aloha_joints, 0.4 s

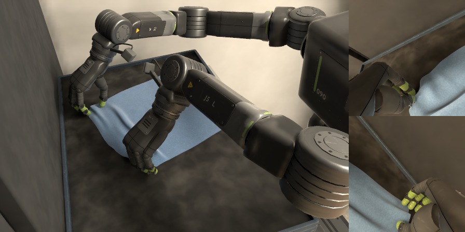R joints 90 41 -65 75 -108 72 -168, 653 -243 15, 1 0 -100, 94 33 1, 30, tips 14 24 124, 21 69 125, 4 69 125, -13 70 122, -27 72 110. L joints 110 10 -95 85 67 -91 93, 566 -5 18, 0 0 -100, -94 -33 0, 0, tips 16 -42 125, 23 -54 127, 2 -47 125, -12 -47 122, -28 -49 109. Torso joints 224. Camera 618 463 567, -19 -72 -67, -95 30 -4
[1.919, 0.176, -1.660, 1.475, 1.167, -1.582, 1.630, 0.00, 0.016, -0.042, 0.125, 0.023, -0.054, 0.127, 0.002, -0.047, 0.125, -0.012, -0.047, 0.122, -0.028, -0.049, 0.109, 1.565, 0.711, -1.137, 1.305, -1.891, 1.250, -2.934, 0.31, 0.014, 0.024, 0.124, 0.021, 0.069, 0.125, 0.004, 0.069, 0.125, -0.013, 0.070, 0.122, -0.027, 0.072, 0.110, 0.224]

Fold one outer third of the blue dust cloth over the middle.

[1.920, 0.174, -1.660, 1.473, 1.168, -1.582, 1.629, 0.00, 0.020, -0.079, 0.104, 0.019, -0.030, 0.116, 0.005, -0.038, 0.119, -0.013, -0.047, 0.122, -0.028, -0.049, 0.109, 1.556, 0.725, -1.139, 1.325, -1.890, 1.251, -2.926, 0.21, 0.015, 0.029, 0.124, 0.021, 0.064, 0.125, 0.004, 0.063, 0.125, -0.013, 0.064, 0.122, -0.027, 0.067, 0.109, 0.224]
